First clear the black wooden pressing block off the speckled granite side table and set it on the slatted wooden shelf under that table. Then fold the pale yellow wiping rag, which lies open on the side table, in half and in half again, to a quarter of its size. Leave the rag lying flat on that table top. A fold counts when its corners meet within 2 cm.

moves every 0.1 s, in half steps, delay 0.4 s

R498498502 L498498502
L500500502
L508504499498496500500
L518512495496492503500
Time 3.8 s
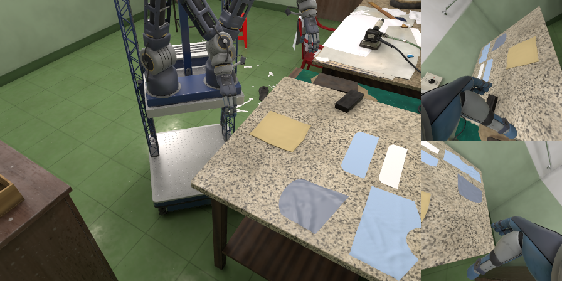C543 R511662466500600500521500402081t513490603i518589604m503590605r489590602e453559523 L601654569500600500479500598080t513510603i518411604m503411605r489410602e539565560

L529520492495488505500e537516492
L543528488493482505500e550524485
L552538484491478507500e560532481
L560548481493476507500e567540476
L566554478495474507500e572548465
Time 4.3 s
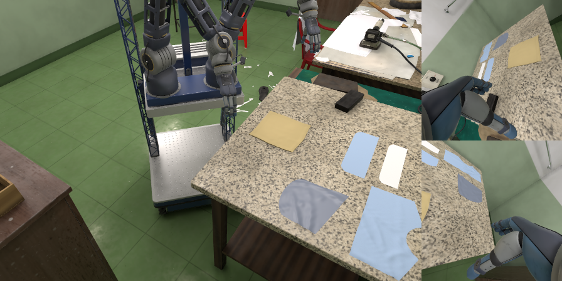C543 R511662466500600500521500402081t513490603i518589604m503590605r489590602e453559523 L603655568499600499476501597080t513510603i518411604m503411605r489410602e542566560

L571560475497472507500e572556455
L575562471499472506500e571564445
L574564469503474504500e565568436
L572562465504476501500e558572427
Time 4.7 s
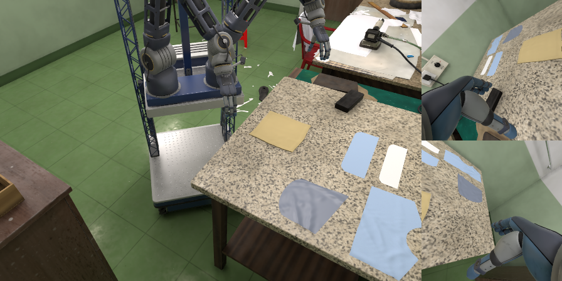C543 R511662466500600500522500402081t513490603i518589604m503590605r489590602e453559523 L615664565494600493460504592080t513510603i518411604m503411605r489410602e555573556

L567558462506478499500e547574422
L565552458509482495500e535574420
L558546455509486493500e525570424
L550538454507488493500e516566429
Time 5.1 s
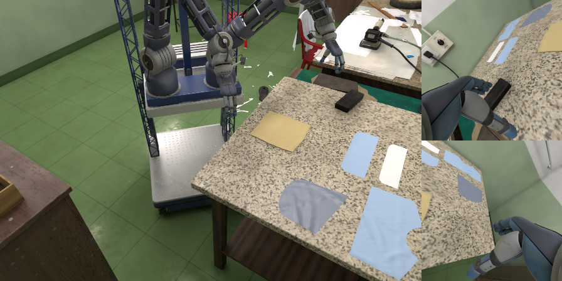C543 R511662466500600500522500402081t513490603i518589604m503590605r489590602e453559523 L631678558491599490442502581080t513510603i518411604m503411605r489410602e571587544

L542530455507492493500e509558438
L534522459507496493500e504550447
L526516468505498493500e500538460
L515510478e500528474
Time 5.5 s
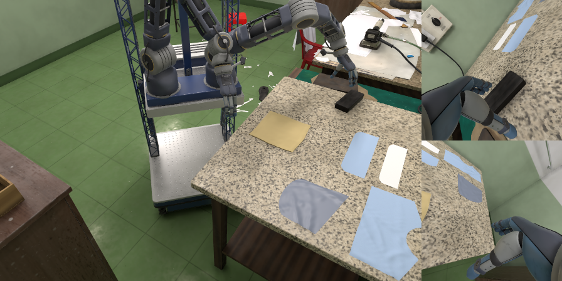C543 R511662466500600500522500402081t513490603i518589604m503590605r489590602e453559523 L646690549494600495431499573080t513510603i518411604m503411605r489410602e579604527

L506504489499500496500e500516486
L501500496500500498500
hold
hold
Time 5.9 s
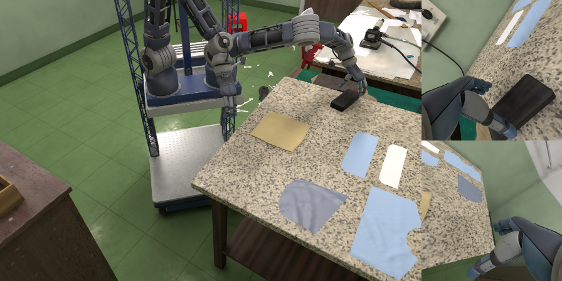C543 R511662466500600500522500402081t513490603i518589604m503590605r489590602e453559523 L654696540498600500428499570080t513510603i518411604m503411605r489410602e581615515

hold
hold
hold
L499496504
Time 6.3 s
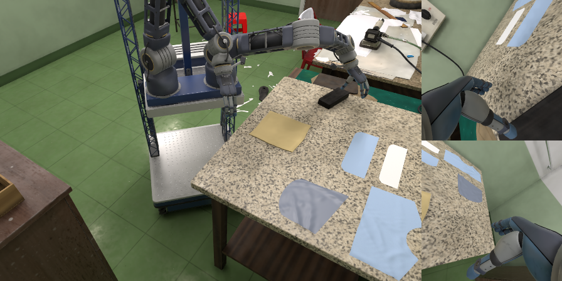C543 R511662466500600500521500402081t513490603i518589604m503590605r489590602e453559523 L655697538500600500428500569080t513510603i518411604m503411605r489410602e581617513

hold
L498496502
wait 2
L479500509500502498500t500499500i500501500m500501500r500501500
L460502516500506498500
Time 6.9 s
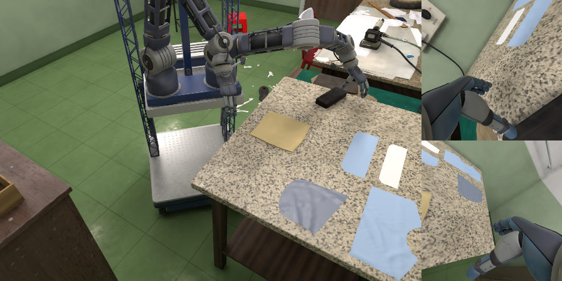C543 R511662466500600500522500402081t513490603i518589604m503590605r489590602e453559523 L655697538500600500428500569080t513510603i518411604m503411605r489410602e581617514

L450502519500508500500
L447504524500510500500
L447504524500510500500
L453502521500508500500
L462502516500506500500
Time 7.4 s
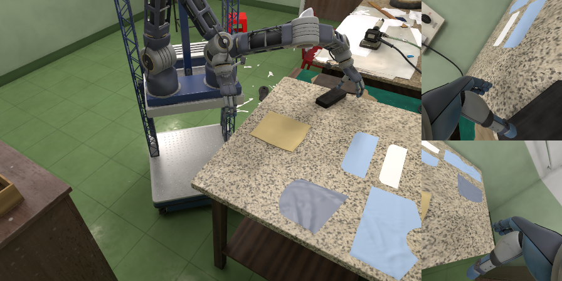C543 R511662466500600500521500402081t513490603i518589604m503590605r489590602e453559523 L650697540501600500430500572080t513509603i518412604m503411605r489411602e580615513

L471502512500504500500
L483500509e500502498
hold
hold
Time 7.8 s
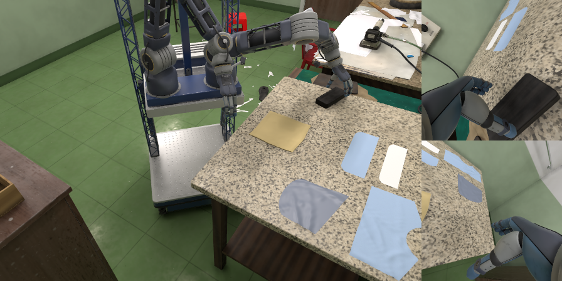C543 R511662466500600500521500402081t513490603i518589604m503590605r489590602e453559523 L639698545501600500435501576080t513509603i518412604m503411605r489411602e578612514

hold
hold
hold
hold
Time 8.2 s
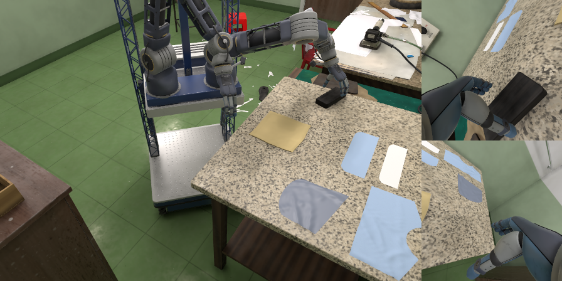C543 R511662466500600500521500402081t513490603i518589604m503590605r489590602e453560523 L636699546501600500436500577080t513509603i518412604m503411605r489411602e578611514

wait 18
Lt500498501i500502501m500502500r500502500
L498508500500502500500t500501500i500499500m500499500r500499500
L498518502
L498524502
L500526502
L500526500
L498522500
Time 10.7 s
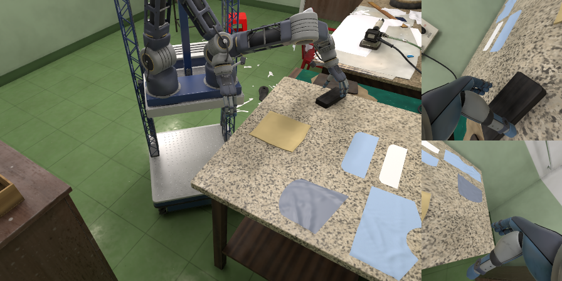C543 R511662466500600500522500402081t513490603i518589604m503590605r489590602e453559523 L636700546501600500437500577080t513509604i518412605m503411605r489411602e578612514

L498516502
L498512502
hold
L498500502
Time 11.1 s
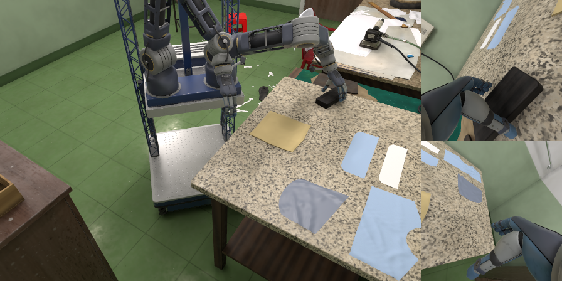C543 R511662466500600500522500402081t513490603i518589604m503590605r489590602e453559523 L636706546501600500437500577080t513510603i518411604m503411605r489410602e580616514

hold
hold
Lt500495501i500505501m500506500r500506500
Lt500489501i500511501m500512500r500512500
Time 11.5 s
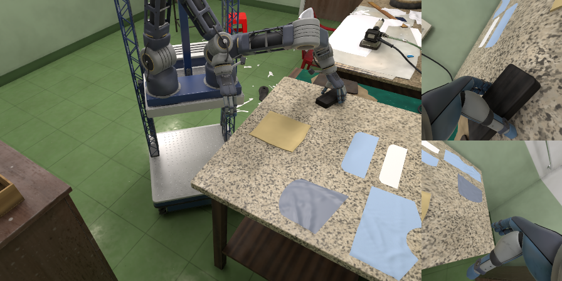C543 R511662466500600500522500402081t513490603i518589604m503590605r489590602e453559523 L636709546501600500437500577080t513510603i518411604m503411605r489410602e581617515

Lt500486501i500513501m500512500r500512500
Lt500488500i500511500m500512500r500512500
Lt500495500i500502500m500503500r500505500
Lt500487501i500505501m500502500r500502500
Lt501470498i500513500m500505499r500503500
Lt502460494i499520499m500509499r500505500
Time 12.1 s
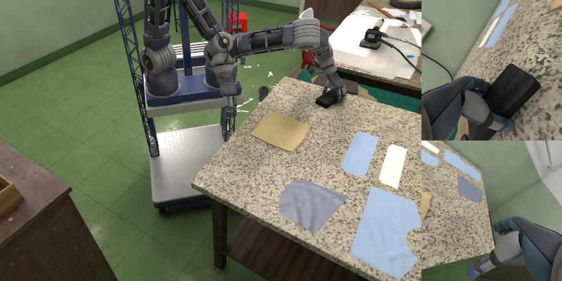C543 R511662466500600500522500402081t513490603i518589604m503590605r489590602e453559523 L636709546501600500437500577066t513500605i518422606m503421605r490421602e581617515

Li499520499m500510499
Lt502460492i499522498m500512499
Lt502461492i500522498r501506500
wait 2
R480490499 L498476500
R461478498 L495454497e485472492
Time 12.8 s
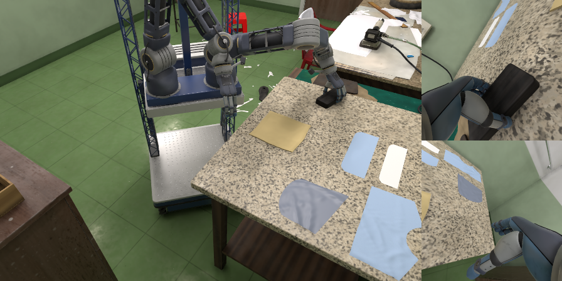C543 R511662466500600500522500402081t513490603i518589604m503590605r489590602e453559523 L636709546501600500437500578060t513497605i517424606m503424605r489424602e581617515

R447470496 L489440483e475464481
R436468493 L481440466500498500500
R428464494 L468458444500488500500
R424460495 L459480425500478500500
R424460493 L453492414500476500500
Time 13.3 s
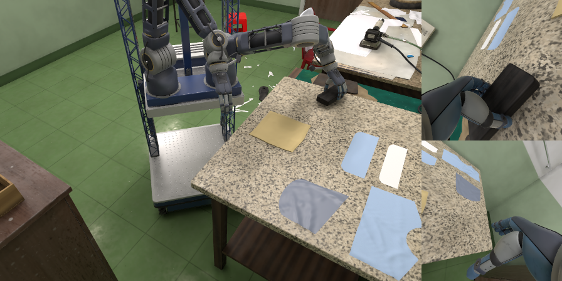C543 R506659466500600500522500402081t513490603i518589604m503590605r489590602e450559525 L636703545501600500437500577060t513497605i518424606m503424605r490424602e580614514

R424460495 L450494410500478500500e423476430
R424460495 L448494409498480500500
R424460493 L448496409500480500500
R426460493 L448496409500480500500
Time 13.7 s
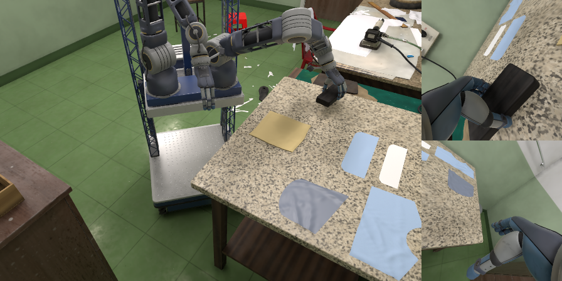C543 R490651464500600500522500402081t513490603i518589604m503590605r489590602e438557535 L628696531501600500428500570060t513496605i518424606m503424605r490424602e569605504

R426460493 L446494409500480500500
R424462495e439518527 L444494411500478500500
R424460495 L441496414500478500500t500461492r500506500
R426460493 L435496419500478500500
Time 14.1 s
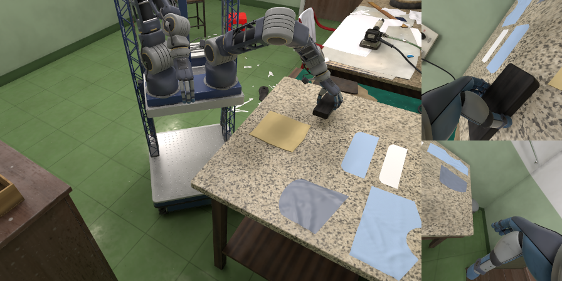C543 R473643462500600500521500402081t513490603i518589604m503590605r489590602e425559545 L617696510500600500418500557060t513496605i518424606m503424605r490424602e551600489

R426460493 L428496424500478500500
R424462495 L422496427500478500500
R424460495 L419496433498478500500
R426460493 L415496442498480500500
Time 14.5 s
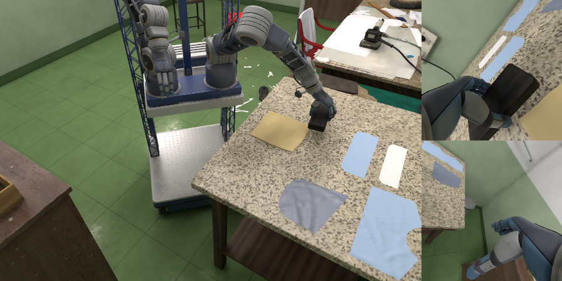C543 R457634460500600500522500402081t513490603i518589604m503590605r489590602e412563552 L605695490500600500410500543060t513496605i518424606m503424605r489424602e529596480

R426460493e459522510 L409496447500484500500
R426460495 L406496455
R426460495 L403498462500500500500
R426460493 L401498470500504500500
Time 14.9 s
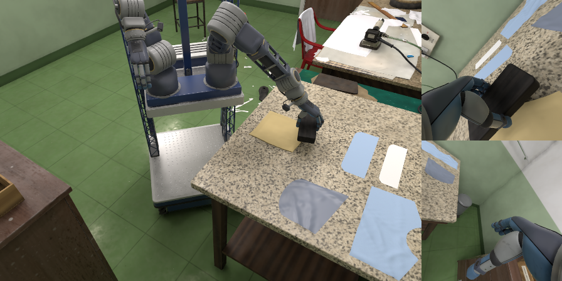C543 R440626458500600500522500402081t513490603i518589604m503590605r489590602e402567557 L587695474500600500404500526060t513496605i518424606m503424605r489424602e508592479

R428462494 L398498479
R435466495 L397498487500504500500
R443470496e477512495 L396498491500504502500
R455474497 L394498497500504502500
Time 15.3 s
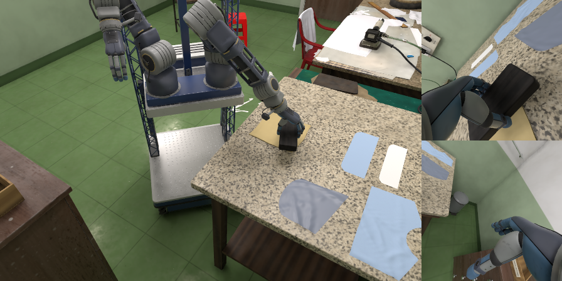C543 R424617456500600500522500402081t513490603i518589604m503590605r489590602e394572559 L566695464501600500402501522060t513496605i518424606m503424605r489424602e490589482

R467480499 L393498504500504500500
R484488500 L394498508500504500500
L396498507500504500500e464480556
R500498502 L396498507e473480552
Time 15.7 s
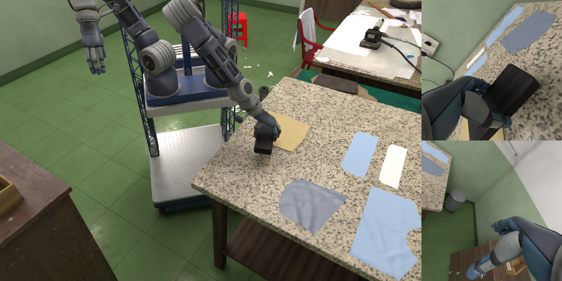C543 R410610454500600500522500402081t513490603i518589604m503590605r489590602e389575559 L543695461500600500403500525060t513496605i518424606m503424605r489424602e472587490

L394498510500504502500e483480549
L394498510500504502500e488482544
L396498509500504500500e489488536
L399504513500504500500e490492528
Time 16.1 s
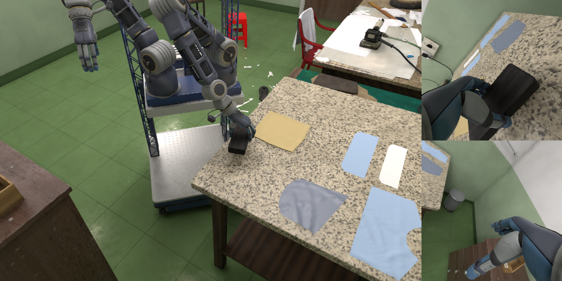C543 R407608454500600500522500402081t513490603i518589604m503590605r489590602e388576558 L519696462501600500404501527060t513496605i518424606m503424605r489424602e460584502

L406512518500506502500e485500522
L425522525500508502500e471516520
L444530531500508500500e468520513
L468532533500508500500e474520504
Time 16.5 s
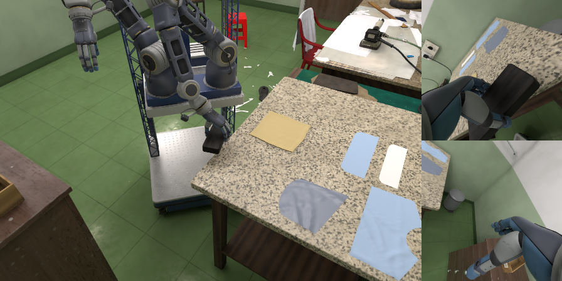C543 R407608454500600500522500402081t513490603i518589604m503590605r489590602e388575558 L495696463501600500405501530060t513496605i518424606m503424605r489424602e456580512

L486528528500506500500e476522503
L496516517e486512502
L501502506
hold
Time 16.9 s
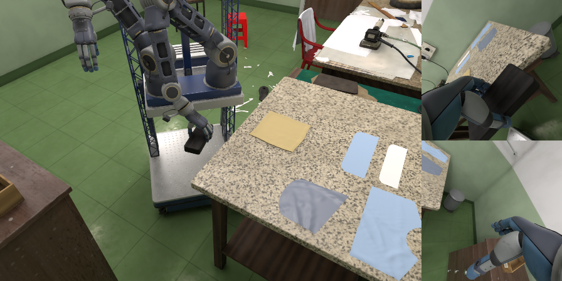C543 R407608454500600500522500402081t513490603i518589604m503590605r489590602e388576558 L480702469501600500406501535060t513497605i518424606m503424605r489424602e450583517

hold
hold
hold
R501498504
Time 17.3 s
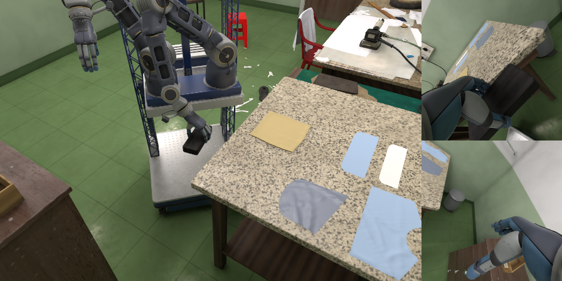C543 R407608454500600500521500402081t513490603i518589604m503590605r489590602e388576558 L479706472501600500407501537060t513496605i518424606m503424605r489424602e446586517

R501496506 L502498502
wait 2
R502498502
hold
R500500502 L500498502
R500506502e498510500 L500504502e502504502
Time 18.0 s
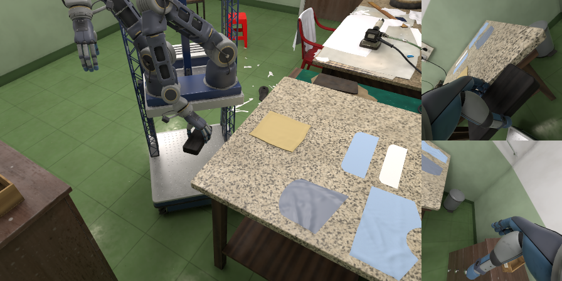C543 R407608454500600500521500402081t513490603i518589604m503590605r489590602e388576558 L479706471501600500407501537060t513496605i518424606m503424605r489424602e446586517

R500512502e498518500 L500510500e504512501
R501518504e500524500 L500518500e504520501
R501526504e500530502 L500524502e502526502
R500534502e500536500 L500532502e502534502
R502540502e500540500 L500538502e500540500
R502546502e498542502 L500544502e496546499
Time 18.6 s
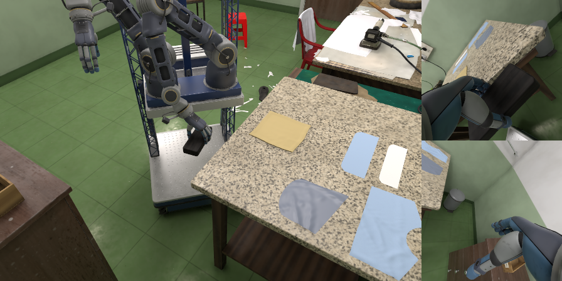C543 R407610454500600500521500402081t513490603i518589604m503590605r489590602e388578558 L479707471501600500407501537060t513496605i518424606m503424605r489424602e446588517

R500548502e498542502 L500548502e493548497
R500546502e500542502 L502544502e498544498
R501540504e500542502 L502538502e502538502
R501540504e500542502 L500538502e502538502
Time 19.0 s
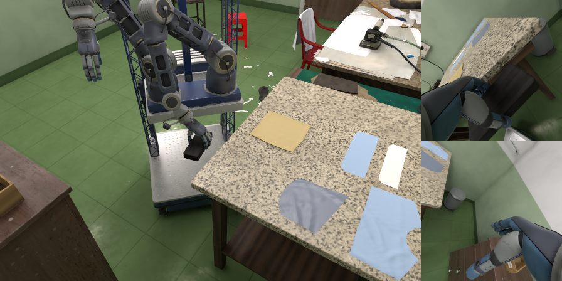C543 R407618454500600500521500402081t513490603i518589604m503590605r489590602e388585558 L479715471501600500407501537060t513496605i518424606m503424605r489424602e446595517

R500540502e500542500 L500538502e500540500
R500540502e500540500 L500538502t499461492m501512499e500540500
R500536502e500540500 L500536502e502536502
R500538502e500542500 L500536502e502538502
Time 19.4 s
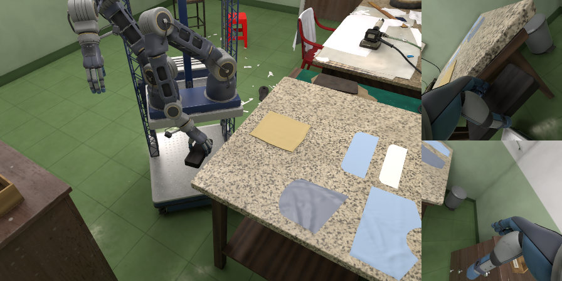C543 R407628454500600500521500402081t513490603i518589604m503590605r489590602e387595558 L479726471501600500407500537060t513496605i518424606m503424605r489424602e445606516

R502538502e500542500 L500536502e504536501
R503540504e500542500 L500538500e502538500
R501538504e500540502 L500536500t502462492e502538502
R500540502e500540500 L500538502e500540500
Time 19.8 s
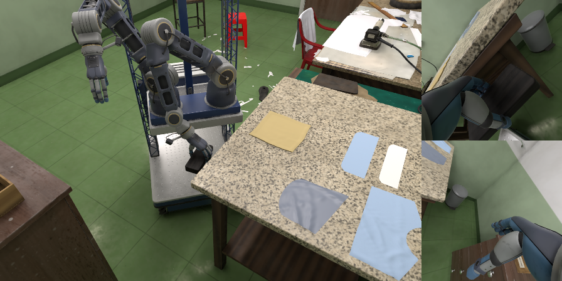C543 R406638454500600500521500402081t513490603i518589604m503590605r489590602e387604558 L479735471501600500407501537060t511496605i518424606m504424605r489423602e445615516

R500538502e500540500 L500538502e500538500
R500536502e500540500 L502536502e502536502
R500538502e500540500 L500536502e502538502
R502538502e500540500 L500536502t503461492i499522498e502538502
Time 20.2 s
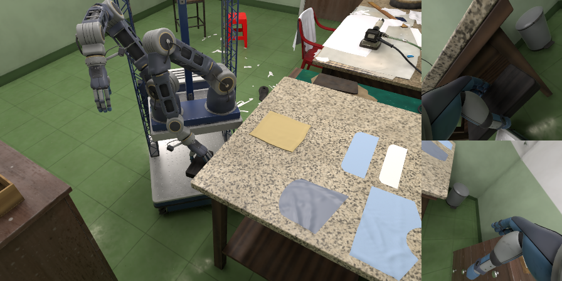C543 R407647454500600500521500402081t513490603i518589604m503590605r489590602e387613558 L479744471501600500407501537060t511497605i518424606m504424605r489423602e445624516

R500540502e500540500 L500538500e500540500
R500538502e500540500 L500536500e502538502
R500538502e500542500 L500536502e502538502
R500538502e500542500 L500536502e502538502
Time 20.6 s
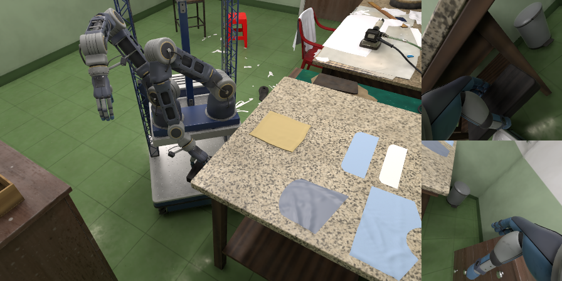C543 R407656454500600500521500402081t513490603i518589604m503590605r489590602e387622558 L479754472501600500407501537060t511497605i518425606m504424605r489423602e445633516

R500538502e500542500 L500538502e502538500
R500538502e500542500 L500536502e504538499
R500538502e500542502 L502536502e502538502
R500538502e500542502 L502538500e500540500
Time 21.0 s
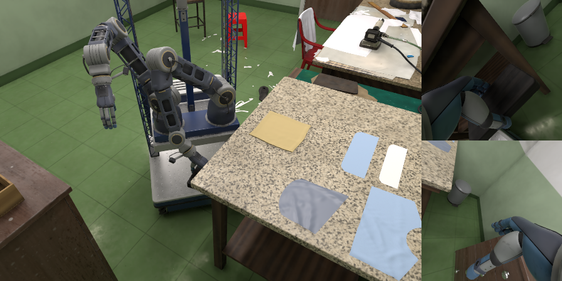C543 R407665454500600500521500402081t513490603i518589604m503590605r489590602e387631558 L479763471501600500407501537060t512497605i517424606m504424605r489423602e445643516

R500540502e500542502 L500540500t503461492e500540500
R502540502e500542500 L500538502e502540500
R502540502e500542500 L500536502e502538502
R500538502e500542502 L500536502e502538502
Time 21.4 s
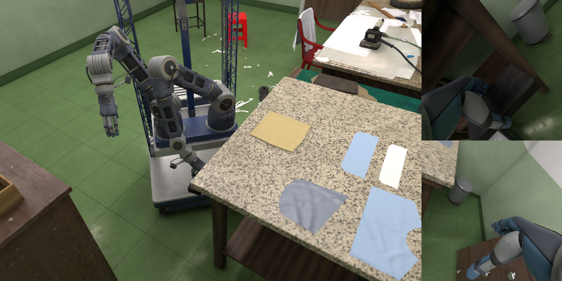C543 R407674454500600500522500402081t513490603i518589604m503590605r489590602e387641558 L479772472501600500407500537060t512497605i517424606m504424605r489423602e445652516

R500534502e500542500 L500534500e505534503
R500528502e500540500 L500526500e511528504
R500520502e500530500 L500518500e508520503
R500512502e500516500 L500512502e502514502
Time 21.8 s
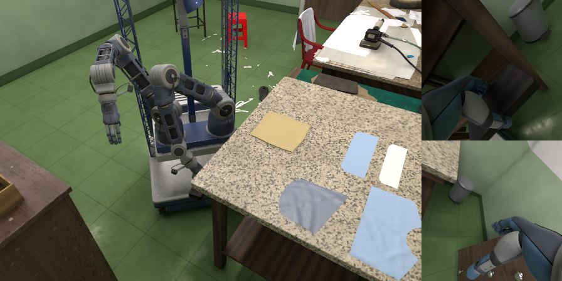C543 R407684454500600500521500402081t513490603i518589604m503590605r489590602e387650558 L479781472501600500407501537060t513497605i517424606m504424605r489424602e445661516

Re500506502 Le498508500
hold
hold
hold
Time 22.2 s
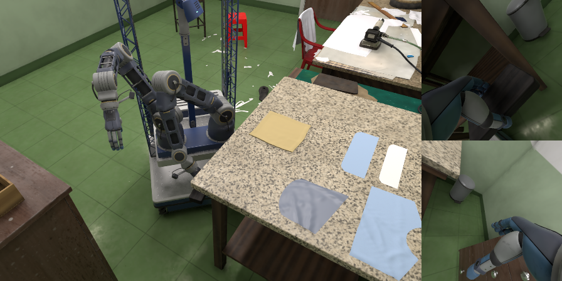C543 R407690454500600500521500402081t513490603i518589604m503590605r489590602e387658558 L479788471501600500407501537060t513497605i517424606m504424605r489424602e446668517

R500500502 L517512504500498500500
L533530505500494500500
L547542505500490500500
L555548504498488502500
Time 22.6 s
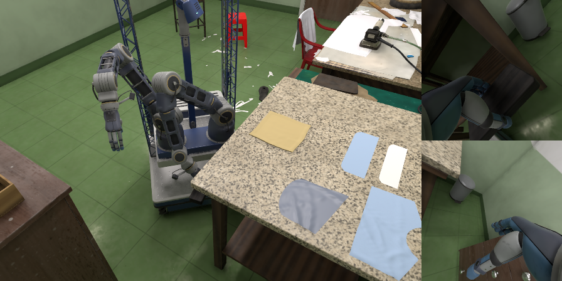C543 R407691454500600500522500402081t513490603i518589604m503590605r489590602e388659558 L479789472501600500407501537060t513497605i517424606m504424605r489424602e446669517

L565552501498486502500
L570556496500486500500
L571554490
L573552485
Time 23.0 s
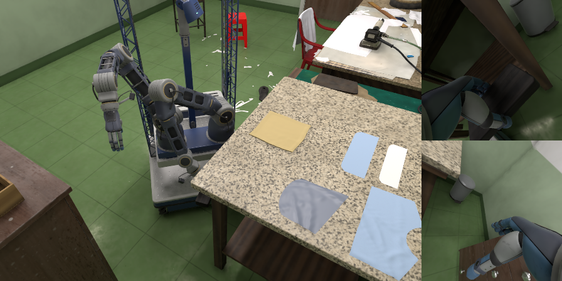C543 R407691454500600500521500402081t513490603i518589604m503590605r489590602e387659558 L487796472500600500405500532060t513497605i517424606m504424605r489424602e442675513

L574548479500506500500
L573544473498514500500e480624471
L572542467498518500500e495624468
L571540463500516500500
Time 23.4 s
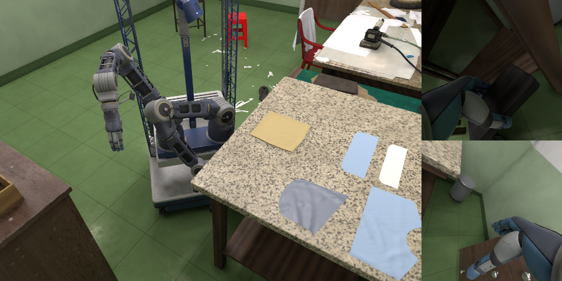C543 R407691454500600500521500402081t513490603i518589604m503590605r489590602e387659558 L503809471500600500403500525060t513497605i517424606m504424605r489424602e437693501

L571538461500514500500
L573538461498514498500
L571538461498516498500
L565538464500514500500
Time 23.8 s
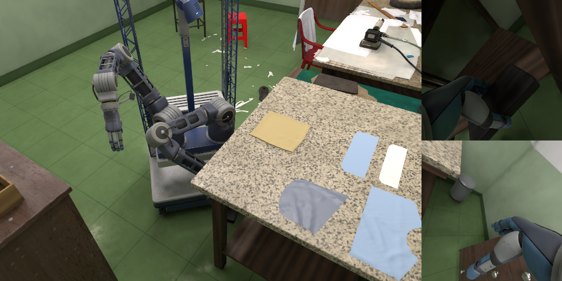C543 R407691454500600500521500402081t513490603i518589604m503590605r489590602e387659558 L519820464499600500406499534060t513497605i517424606m504424605r489424602e434720493

L549542473500510500500
L532546483498506500500
L515540494
L504530499
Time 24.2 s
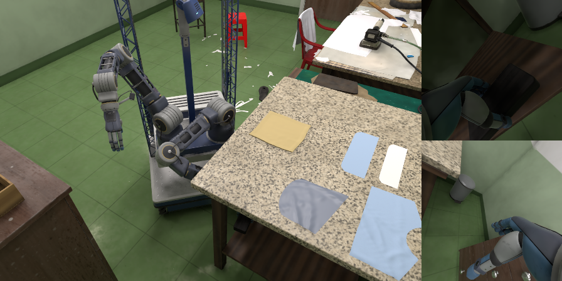C543 R407691454500600500521500402081t513490603i518589604m503590605r489590602e387659558 L535829455500600500411500545060t513497605i517424606m504424605r489424602e441742485

L500514500
L500502500
hold
hold
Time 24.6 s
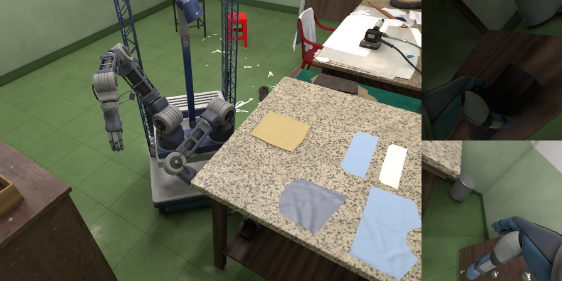C543 R407691454500600500521500402081t513490603i518589604m503590605r489590602e387659558 L541839452499600500413499548060t513497605i517424606m504424605r489424602e449755482

hold
L500500500
L500506500
L500508502
L500508502
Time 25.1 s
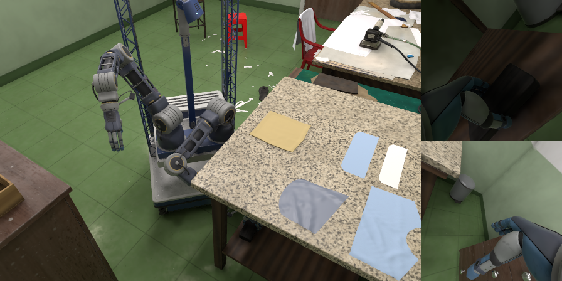C543 R407691454500600500522500402081t513490603i518589604m503590605r489590602e387659558 L541841452500600500412500548060t513497605i517424606m504424605r489424602e449757482

L500508500
L500496500t500461492
hold
hold
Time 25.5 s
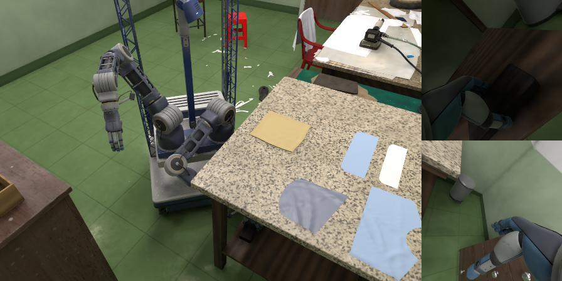C543 R407691454500600500521500402081t513490603i518589604m503590605r489590602e388659558 L541842452500600500412500548060t513497605i517425606m504424605r489424602e449758482

hold
hold
hold
L498498500t500477499i500512500m500506500r500503500
